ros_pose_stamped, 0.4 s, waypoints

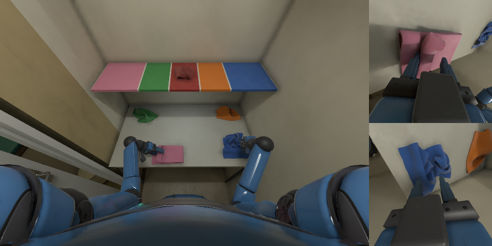R 451 -371 970, 42 0 -91, 91 0 42, 45. L 442 179 864, 3 -65 -76, 3 -76 65, 55. Base. Head 0 54. Camera 103 0 1697, 58 0 -81, 0 -100 0
right_pose: {position: {x: 0.4511, y: -0.3708, z: 0.9703}, orientation: {x: 0.692, y: 0.690, z: 0.152, w: 0.152}}
right_gripper: {position: 0.0453}
left_pose: {position: {x: 0.4416, y: 0.1786, z: 0.8636}, orientation: {x: 0.939, y: 0.018, z: 0.008, w: 0.344}}
left_gripper: {position: 0.0546}
base: {forward: 0.0000, left: 0.0000, turn_left: 0.000}
head: {pan: 0.001, tilt: 0.948}

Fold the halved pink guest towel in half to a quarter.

right_pose: {position: {x: 0.4511, y: -0.3710, z: 0.9702}, orientation: {x: 0.692, y: 0.690, z: 0.152, w: 0.152}}
left_pose: {position: {x: 0.4417, y: 0.1707, z: 0.8692}, orientation: {x: 0.939, y: 0.017, z: 0.008, w: 0.344}}
base: {forward: 0.0001, left: 0.0000, turn_left: 0.000}
